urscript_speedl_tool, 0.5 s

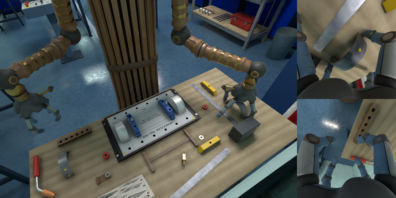R -577 660 467, 0 100 0, 6 0 -100, 95, tips 0 -57 179, 57 0 178, 1 58 178, -57 0 179. L 481 794 603, 0 100 0, -47 0 88, 149, tips 0 84 179, 146 0 157, 0 -84 179, -143 0 160. Base. Camera 813, -5 75 66, 100 6 0

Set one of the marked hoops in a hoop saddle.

speedl(in_tool([0.000, 0.000, 0.000, 0.00, 0.00, 0.00]), a=5) # right
rq_move(131) # right
set_thumb([0.000, 0.000, 0.000]) # right
set_index([0.000, 0.000, 0.000]) # right
set_middle([0.000, 0.000, 0.000]) # right
set_ring([0.000, 0.000, 0.000]) # right
speedl(in_tool([0.000, 0.000, 0.000, 0.00, 0.00, 0.00]), a=5) # left
rq_move(78) # left
set_thumb([0.000, -0.010, 0.000]) # left
set_index([0.000, 0.000, 0.000]) # left
set_middle([0.000, 0.019, 0.000]) # left
set_ring([0.000, 0.000, 0.000]) # left
set_base([0.000, 0.000, 0.000])
